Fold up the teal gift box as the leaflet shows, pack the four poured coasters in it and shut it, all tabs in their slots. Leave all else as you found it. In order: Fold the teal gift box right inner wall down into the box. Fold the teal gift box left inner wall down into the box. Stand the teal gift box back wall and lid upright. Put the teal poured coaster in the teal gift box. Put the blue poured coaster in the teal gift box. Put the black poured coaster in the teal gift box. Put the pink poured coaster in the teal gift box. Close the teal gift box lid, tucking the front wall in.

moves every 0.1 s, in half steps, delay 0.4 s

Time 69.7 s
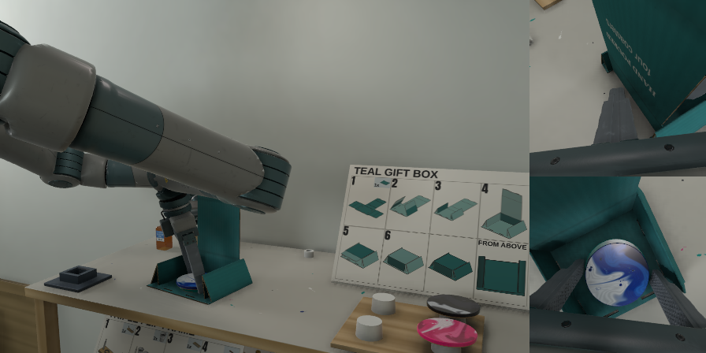C508 R462604528523597508531500405103e495532453 L476598548535571438413500451000e370539572

R548414469500502500500
R589432443500504500500
R622458418500504500500e571472395
R642478406500506500503
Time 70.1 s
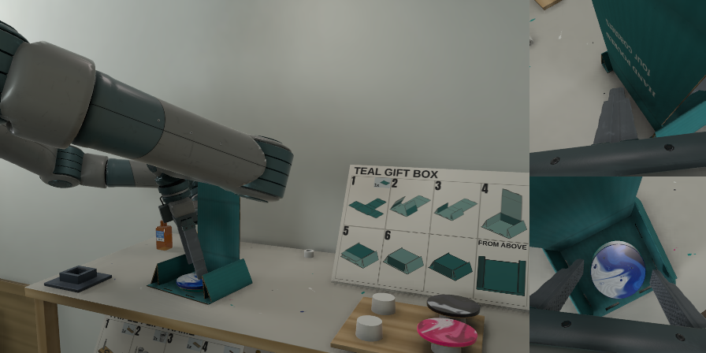C508 R462596528523597508531500405103e496527455 L476598548535571438413500451000e370539572

R648488403498506499500
R652488409498506499500
R654488413498506499500
R660492418500508500500
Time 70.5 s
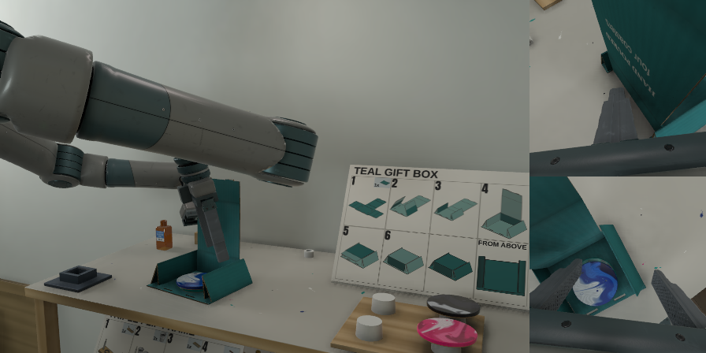C508 R477583519523597508529501404112e506519445 L476598548535571438413500451000e370539572

R665494424500508500500
R664498431500510500504
R661500439500510500500
R661502442501510498500
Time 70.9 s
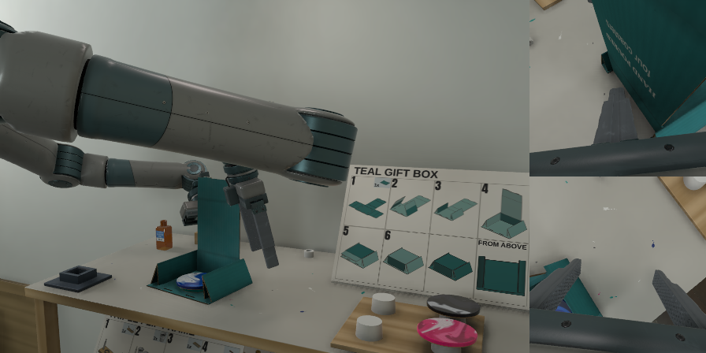C508 R504582504524597506526500403111e516515423 L476598548535571438413500451000e369539572

R663500440500508497497
R665500437500508497500
R665500437500508497500
R665502437
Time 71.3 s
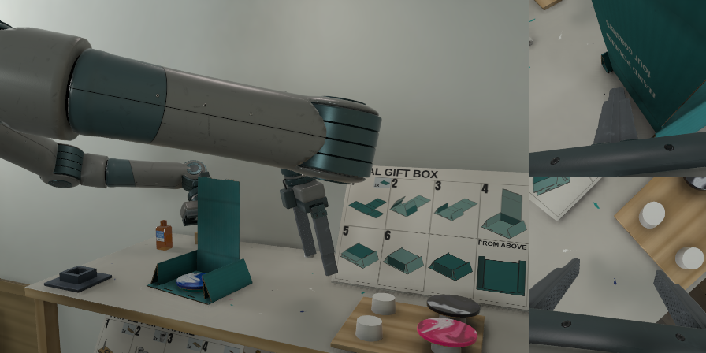C508 R532582493523597505521500402115e520512406 L476598548535571439413500450000e369539572

R664504439501506498500
R649506445
R616506457
R575506470
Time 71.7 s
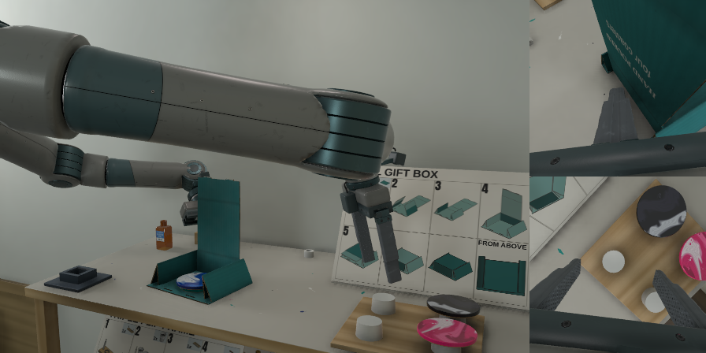C508 R561582483523597504516500401112e521509399 L476598548535571439413500451000e369539572

R537502486
hold
hold
hold
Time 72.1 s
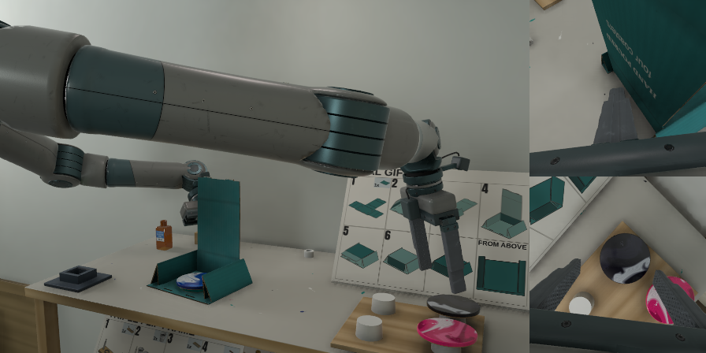C508 R585584474523597504514501401112e521509401 L476598548535571439413500451000e369539572

hold
hold
R494498501
R493496502
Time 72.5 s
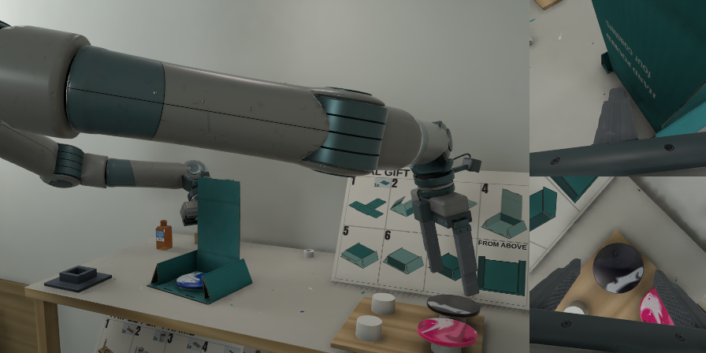C508 R589584473524597504514501401112e521509402 L476598548535571439413500451000e369539572

R493496502
hold
hold
hold
R498514496
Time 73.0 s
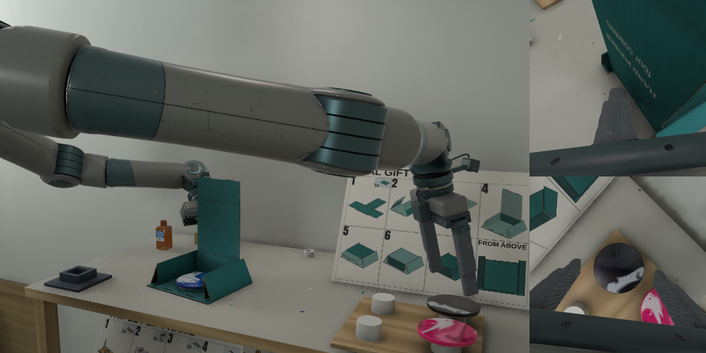C508 R588584473524597504514500401112e521509402 L476598548535571438413500451000e369539572

R501532493
R500550490
R499556492
R497550495
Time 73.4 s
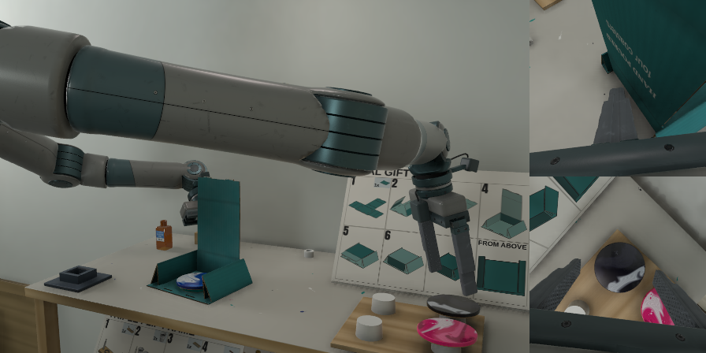C508 R588584473524597504514500401112e521509402 L476598548535571438413500451000e369539572

R497538498
R497522498
hold
hold
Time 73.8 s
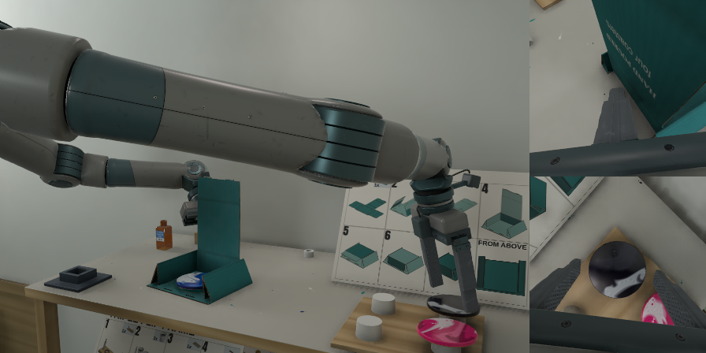C508 R588593472524597504514500401112e520512403 L476598548535571439413500451000e369539572

hold
hold
hold
R497498500498500499474
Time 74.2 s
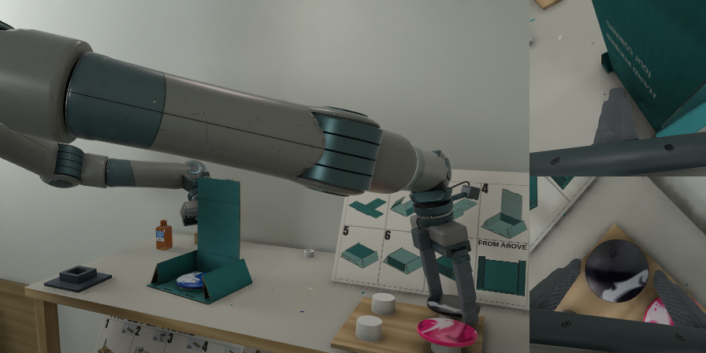C508 R588597472524597504514500401112e520515403 L476598548535571438413500451000e369539572

hold
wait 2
R496478499
R492446501500500500492
R467420509500498500500
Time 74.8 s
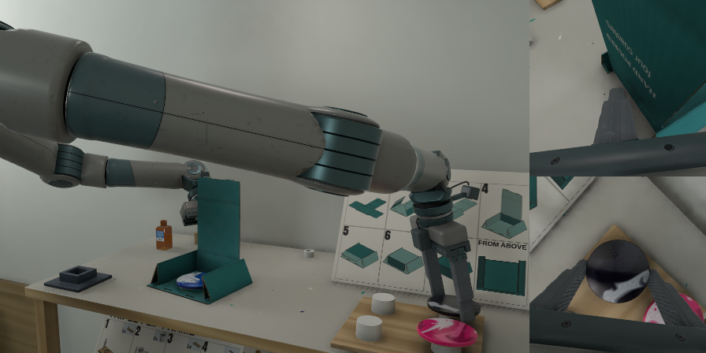C508 R588597472524597503514500401093e520515404 L476598548535571438413500451000e369539572

R423416526
R384436540500496500500 L496498499
R358462553500494500500
R346484556500492503500
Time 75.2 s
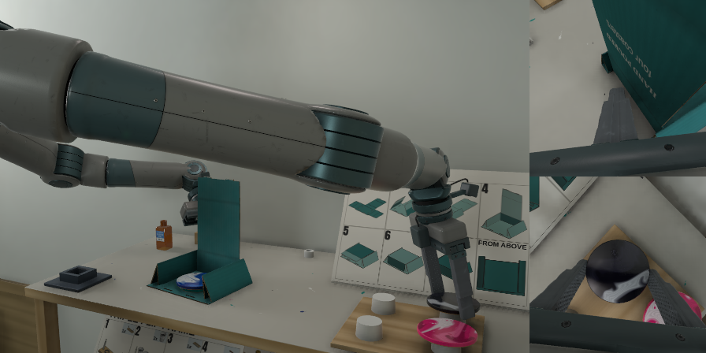C508 R588594472524597503514500401093e520514403 L476598548535571438413500451000e370539572

R336496559500492503500
R332500560500494503500
R328502562499494502500
R329502564499494502500
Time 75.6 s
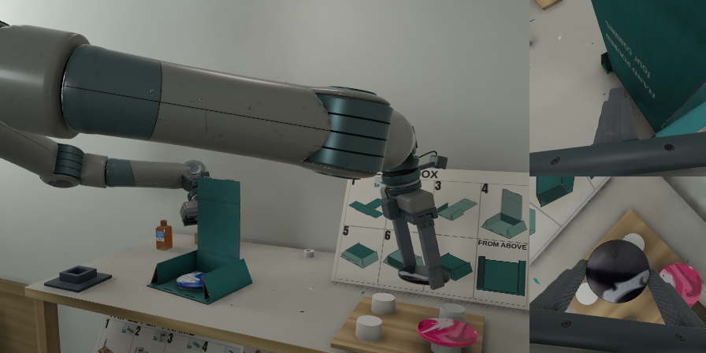C508 R572583478525597504516500401093e521509397 L476598548535571438413500451000e369539572

R334502565499492502500
R337504564
R335504563500494503500
R334502567500494503500
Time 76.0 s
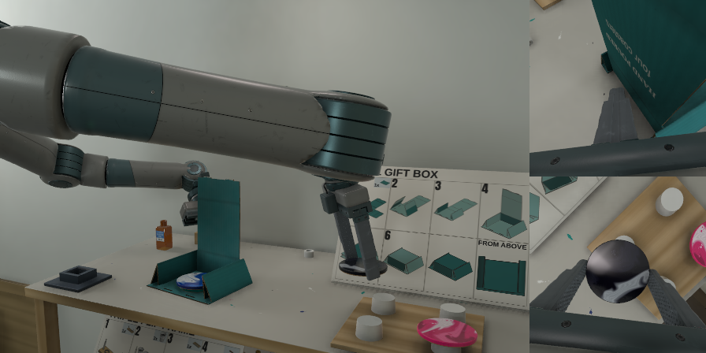C508 R545582488525597505520500402093e521510399 L476598548535571438413500451000e369539572

R335500573502492501500
R338498578500492500500
R343500582500492500500
R347502583499494502500
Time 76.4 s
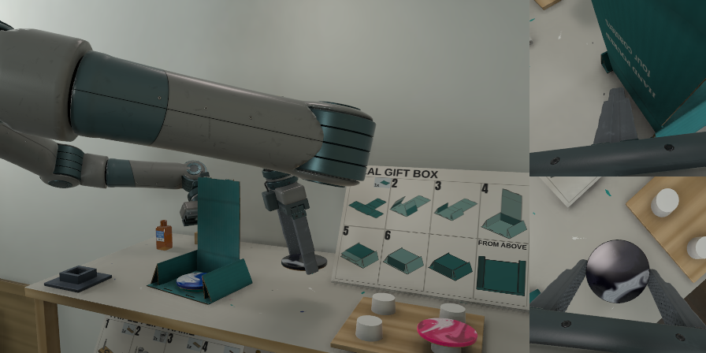C508 R517583498525597506523500403093e519514412 L476598548535571438413500451000e369539572

R350506585499494502500
R367510578502494501500e428526616
R392514568e434526593
R430512546
